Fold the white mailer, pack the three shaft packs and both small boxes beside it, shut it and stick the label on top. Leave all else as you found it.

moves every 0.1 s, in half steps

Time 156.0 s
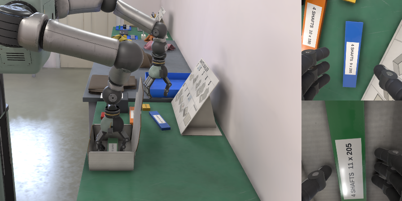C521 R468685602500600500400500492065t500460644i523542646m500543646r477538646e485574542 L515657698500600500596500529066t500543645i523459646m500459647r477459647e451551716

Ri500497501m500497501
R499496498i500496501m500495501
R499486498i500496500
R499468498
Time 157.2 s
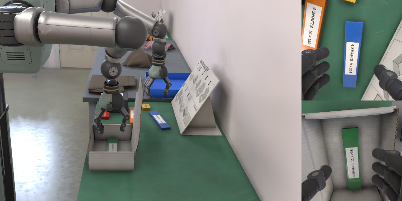C521 R469655586501600500400501492061t500460644i523538646m500539647r477538646e487553525 L515657698500600500596500529066t500543645i523459646m500459647r477459647e451551716

R504482376
R503482374
R503482374e451474372
R503484374
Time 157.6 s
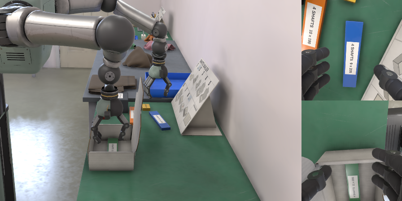C521 R470651559501600500400501492061t500460644i523538646m500539647r477538646e479548497 L515657698500600500596500529066t500543645i523459646m500459647r477459647e451551716

R503484379
R504486388
R503488416
R500492447
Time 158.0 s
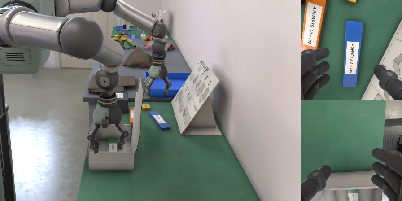C521 R471649537501600500400501492061t500460644i523538646m500539647r477538646e462546473 L515657698500600500596500529066t500543645i523459646m500459647r477459647e451551716

R499496478
hold
hold
hold
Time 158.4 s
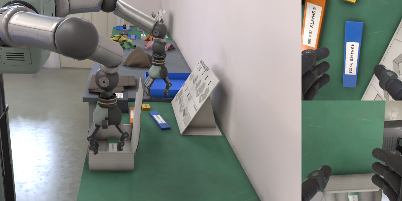C521 R471649536500600500400500492061t500460644i523538646m500539647r477538646e460546470 L515657698500600500596500529066t500543645i523459646m500459647r477459647e451551716

hold
hold
R500500500
R503500501
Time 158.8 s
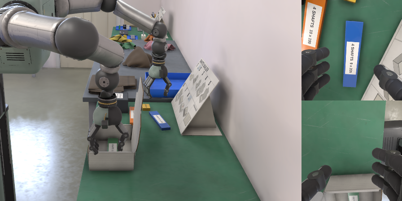C521 R471649536501600500400500492061t500460644i523538646m500539647r477538646e460546470 L515657698500600500596500529066t500543645i523459646m500459647r477459647e451551716

hold
R500498500
hold
hold
L499508494
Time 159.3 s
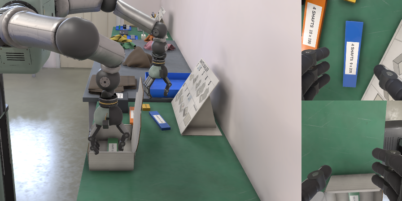C521 R472649536501600500400500492061t500460644i523538646m500539647r477538646e460546471 L515657698500600500596500529066t500543645i523459646m500459647r477459647e451551716

L504522486
L509542475
L511558466
L511566466
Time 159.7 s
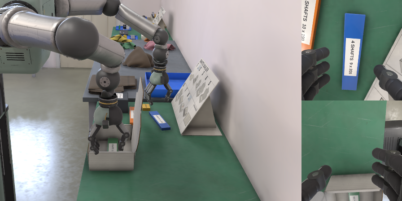C521 R472649536501600500400501492061t500460644i523538646m500539647r477538646e460546471 L517666693500600500596500529066t500543645i523459646m500459647r477459647e455556711

L510564469
L506558478
L501550490
L498544497
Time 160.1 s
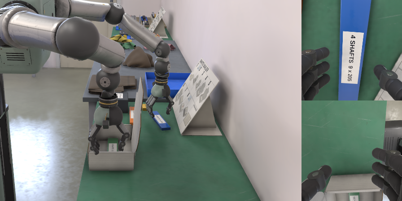C521 R472649536500600500400500492061t500460644i523538646m500539647r477538646e460546471 L519679689500600500596501529066t500543645i523459646m500459647r477459647e460565705

L497536499
L497526499
L497516499
L500506500
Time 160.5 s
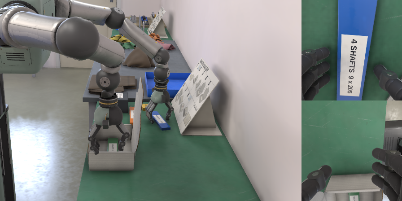C521 R472649536501600500400500492061t500460644i523538646m500539647r477538646e460546471 L519686688500600500596500529066t500543645i523459646m500459647r477459647e460569703

hold
hold
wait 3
L497498502
hold
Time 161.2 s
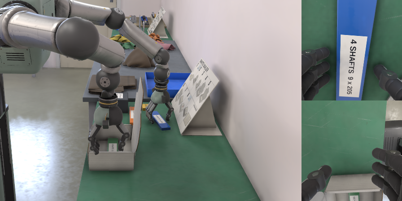C521 R472649536500600500400500492061t500460644i523538646m500539647r477538646e460546471 L519686689500600500596500529066t500543645i523459646m500459646r477459647e461569703

hold
L498500501
hold
Lt500498500i500502500m500502500r500502500
Lt500495500i500505500m500505500r500505500
L498500501502500499500
Lt500495500i500505500m500505500r500505500
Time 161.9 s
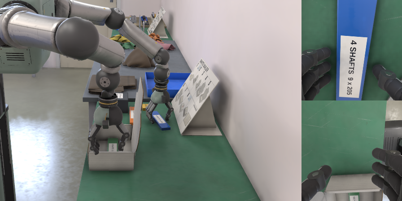C521 R471649536501600500400501492061t500460644i523538646m500539647r477538646e460546471 L519686689500600500596500529061t500540645i523462646m500461646r477461646e461569703

Lt500495500i500505500m500505500r500505500
Lt500495500i500505500m500505500r500505500
Lt500495500i500505500m500505500r500505500
Lt500495500i500505500m500505500r500505500
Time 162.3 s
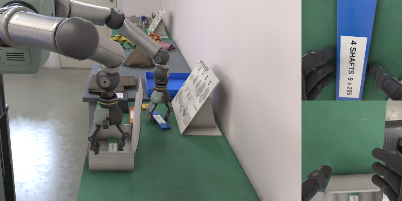C521 R471649536501600500400501492061t500460644i523538646m500539647r477538646e460546471 L519686689500600500596500529052t500535645i523467646m500466646r477464646e461569703

Lt500495500i500505500m500505500r500505500
Lt500495500i500505500m500505500r500505500
Lt500495500i500505500m500505500r500505500
Lt500495500i500499500m500505500r500505500
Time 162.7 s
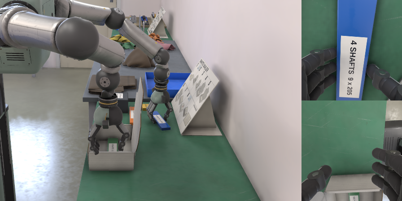C521 R471649536501600500400501492061t500460644i523538646m500539647r477538646e460546471 L519686689500600500596500529042t500531645i523471647m500470647r477469646e461569703

L500500500t500499500i500499500m500500501r500505500
Lm500499500r500505500
Lt500490497i500506499m500505499r500504499
Lt500480494i500512498m500511498r500509498
Lt500472489i500516496m500516496r500514496
Lt500474490
Lt500474490i500515496m500516496r500515496
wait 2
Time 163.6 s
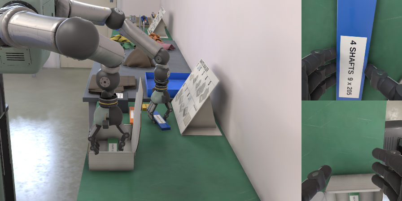C521 R472649536501600500400500492061t500460644i523538646m500539647r477538646e460546471 L519686689500600500596500529038t500527644i523471646m500472646r477472646e461569703

L497482499
L497462499
L500436500
L497416499e496450518
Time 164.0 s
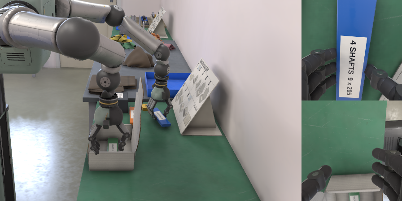C521 R472649536500600500400500492061t500460644i523538646m500539647r477538646e460546471 L519679689500600500596500529038t500527644i523472646m500472646r477472646e459565706

L494408497e493446520
L486412496e487452521
L466430492498502501500e477460529
L444446486498504501500e466468537
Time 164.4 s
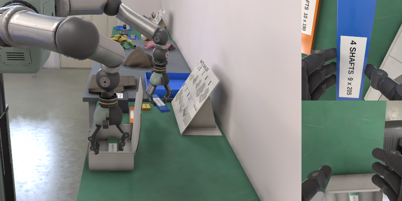C521 R472649536500600500400500492061t500460644i523538646m500539647r477538646e460546471 L516661688501600500596499529038t500527644i523472646m500472646r477472646e455553712

L416466481500504500500
L397478475500506500500
L386488472499506503500
L385490471499506503500
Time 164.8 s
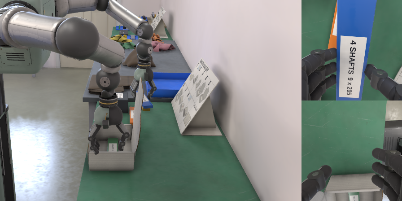C521 R471649536501600500400500492061t500460644i523538646m500539647r477538646e460546471 L495657683500600500597500525038t500527644i523472646m500472646r477472646e443551723

L385490471500506500500
L384490469500506500500e448498529
L388490464498508501500e461502520
L403492458498508501500e481504511
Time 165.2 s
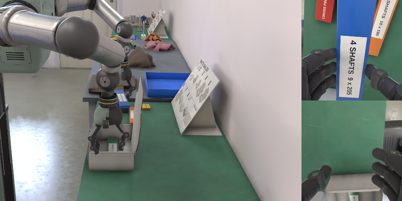C521 R471649536500600500400500492061t500460644i523538646m500539647r477538646e460546471 L471655677501600500598499520038t500527644i523472646m500472646r477472646e431551730

L423496445499506503500
L451494429499504503500
L480496411501504502500
L501500396500504500500e608502430
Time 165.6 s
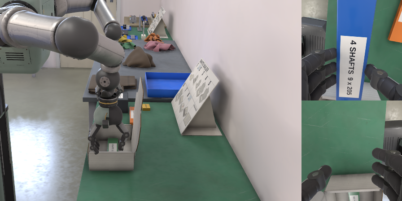C521 R471649536501600500400501492061t500460644i523538646m500539647r477538646e460546471 L459655662501600500599499516038t500527644i523472646m500472646r477472646e440553725

Re502500499 L513502387498504501500e613504411
L519500382500504500500e609508400
L520498381500506500500e598510388
L520500384e583508390
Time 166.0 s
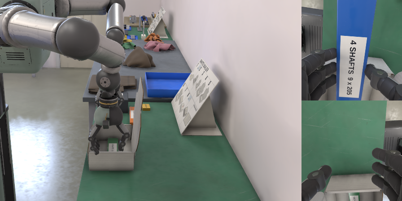C521 R472649536500600500400500492061t500460644i523538646m500539647r477538646e460547471 L463656637500600501599500512038t500527644i523472646m500472646r477472646e463554703

Re502494503 L519500386500504500500e566508389
L519500386499504498500e558494383
L520500388497504499500e546482382
L519500400500504500500e533490392
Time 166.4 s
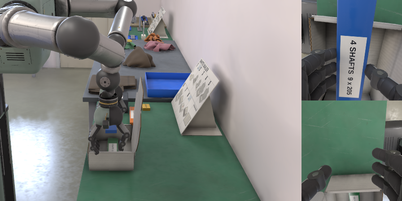C521 R472649536501600500400501492061t500460644i523538646m500539647r477538646e460546471 L467657612500600500600500510038t500527644i523472646m500472646r477472646e476553677

L513498424e519500423
L508498452497502499500e510502456
L503496480e503502485
L499496498
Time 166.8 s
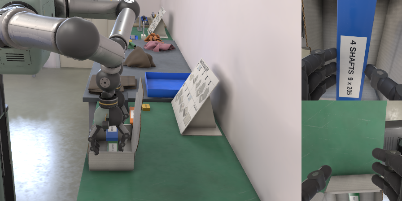C521 R472649536500600500400500492061t500460644i523538646m500539647r477538646e460546471 L470657599500600500600500508038t500527644i523472646m500472646r477472646e478554665

hold
hold
L498508501
L498526501
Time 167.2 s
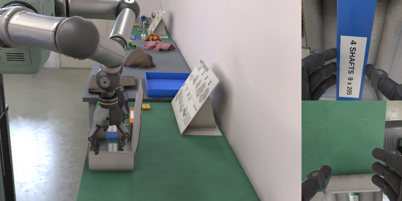C521 R472649536501600500400501492061t500460644i523538646m500539647r477538646e460546471 L470658600500600500600500508038t500527644i523472646m500472646r477472646e478554665

L497550504
L498568505500502500500
L498572505
L497564504
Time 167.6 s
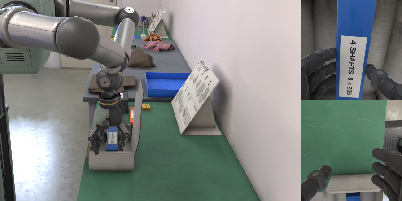C521 R472649536500600500400500492061t500460644i523538646m500539647r477538646e460546471 L470672600500600500600500507038t500527644i523472646m500472646r477472646e478564663

L497548502
L497534502
L499518503
L497510502e500502496
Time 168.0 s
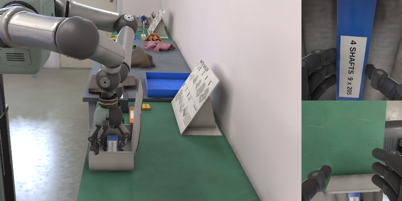C521 R472649536501600500400501492061t500460644i523538646m500539647r477538646e460546471 L470681600500600500600500507038t500527644i523472646m500472646r477472646e477570662

L498502501
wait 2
L498500501t500480493i500511497m500512497r500511497
Lt500493498i500504499m500504499r500504499
Lt500501500i500499500m500499500r500499500
hold
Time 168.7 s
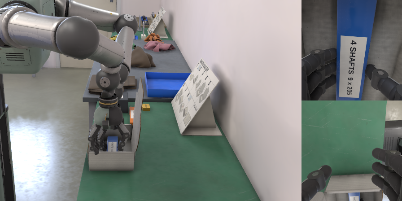C521 R472649536501600500400501492061t500460644i523538646m500539647r477538646e460546471 L470682600500600500600500507041t500529645i523470646m500470646r477471646e477570662

Li500499500m500499500r500499500
Lt500501500i500499500m500499500r500499500
Lt500503500i500497500m500497500r500497500
Lt500508500i500493500m500493500r500493500
Lt500512500i500490500m500491500r500490500
Lt500512500i500490500m500491500r500490500
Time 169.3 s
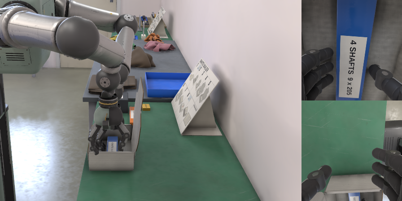C521 R472649536500600500400500492061t500460644i523538646m500539647r477538646e460546471 L470682600500600500600500507056t500537645i523463646m500463647r477463646e477570662

Lt500508500i500494500r500494500
hold
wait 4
L498496501
L498484501
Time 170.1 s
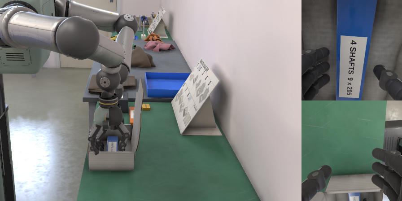C521 R472649536500600500400500492061t500460644i523538646m500539647r477538646e460546471 L470681600500600500600500507066t500543645i523459646m500459646r477459646e477570662

L497466504
L497440504
L497418504
L495414516
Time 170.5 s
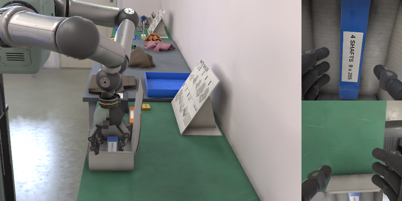C521 R472649536500600500400500492061t500460644i523538646m500539647r477538646e460546471 L470669600500600500600500507066t500543645i523459646m500459646r477459646e478562664

L492424534
L488440564e488450564
L484460589
L480476612
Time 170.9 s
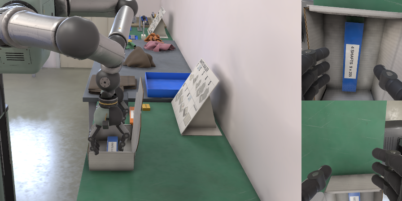C521 R472649536500600500400500492061t500460644i523538646m500539647r477538646e460546471 L468656613500600500600500507066t500543645i523459646m500459646r477459646e475552678

L480484624
L479486626500502500500
L477488627e419480617
L481488625
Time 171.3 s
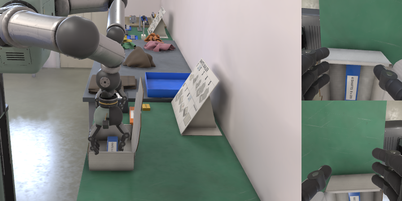C521 R472649536500600500400500492061t500460644i523538646m500539647r477538646e460546471 L464653641501600499600499506066t500543645i523459646m500459646r477459646e460548706

L487490624
L500494622
L515498620
L533504617
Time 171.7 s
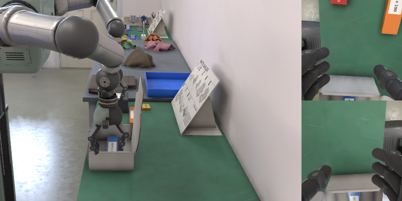C521 R471649536501600500400501492061t500460644i523538646m500539647r477538646e460546471 L464652667500600499600500506066t500543645i523459646m500459646r477459646e436547727

L549510612
L559512609
L563514609
L562514603
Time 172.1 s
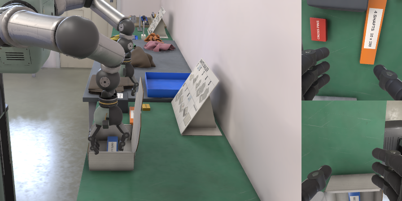C521 R472649536501600500400500492061t500460644i523538646m500539647r477538646e460546471 L477655692500600499600500506066t500543645i523459646m500459646r477459646e425549732

L557512597502502499500
L544506574
L528504546
L511500519
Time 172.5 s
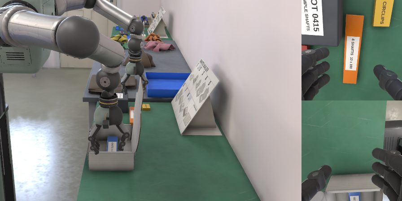C521 R472649536500600500400500492061t500460644i523538646m500539647r477538646e460546471 L487657708500600499600500506066t500543645i523459646m500459646r477459646e426550732

L500498504
hold
L499498498
L499500498
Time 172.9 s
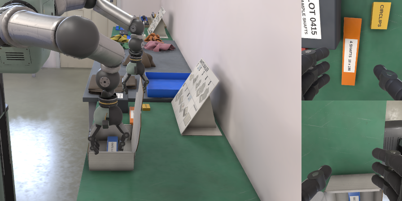C521 R471649536501600500400501492061t500460644i523538646m500539647r477538646e460546471 L487657709500600500600500506066t500543645i523459646m500459646r477459646e426550732

L500508491
L499520482
L499540470
L498558460
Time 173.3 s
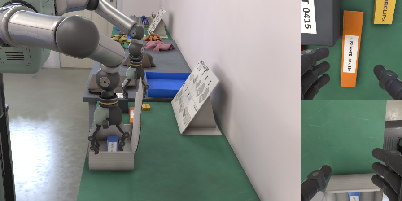C521 R471649536501600500400501492061t500460644i523538646m500539647r477538646e460546471 L488664704500600500600500506066t500543645i523459646m500459646r477459646e429552730

L498564455
L501564461
L499558473
L498550485
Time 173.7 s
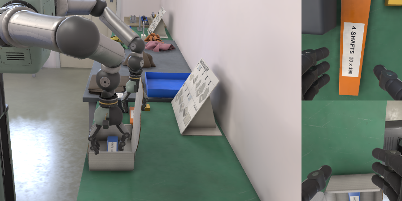C521 R472649536500600500400500492061t500460644i523538646m500539647r477538646e460546471 L488678697500600500600500506066t500543645i523459646m500459646r477459646e437558726

L499544494e510534490
L497540499
L498528501
L500514500
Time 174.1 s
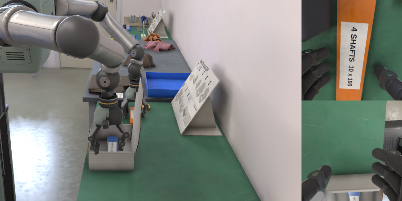C521 R471649536501600500400500492061t500460644i523538646m500539647r477538646e460546471 L488686697500600500600500506066t500543645i523459646m500459646r477459646e439564724

L497506499
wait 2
Lt500498500i500502500m500502500r500502500
Lt500495500i500505500m500505500r500505500
hold
